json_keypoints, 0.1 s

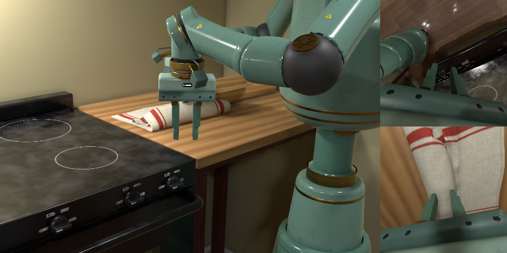R 384 -322 68, 0 1 -100, 64 -77 0, 28. L 387 209 137, 0 0 -100, 100 0 0, 28. Base. Camera 423 1180 472, -4 -95 -31, -100 4 2
{"right": {"points": [383.8, -323.0, 188.2, 368.3, -303.8, 68.3, 399.3, -340.9, 68.1]}, "left": {"points": [386.5, 209.1, 256.5, 410.9, 209.4, 136.6, 362.9, 209.3, 136.4]}, "base": [0.0, 0.0, 0.000]}

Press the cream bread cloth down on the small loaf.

{"right": {"points": [385.6, -325.4, 186.9, 370.4, -306.8, 66.9, 401.1, -343.6, 66.9]}, "left": {"points": [387.0, 208.9, 256.4, 411.3, 209.2, 136.5, 363.3, 209.1, 136.3]}}
